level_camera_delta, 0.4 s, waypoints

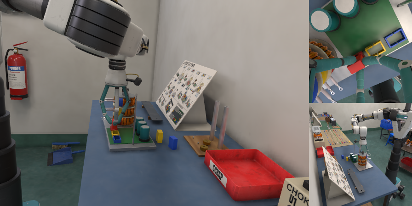R -124 319 828, -1 100 4, -72 2 -69, 14, tips 0 -16 198, 9 4 197, -12 7 199. Base. Camera 373, 2 27 96, 100 -9 0

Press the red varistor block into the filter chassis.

R500505500500500500486t500506499i496497499m505495498 B500500500
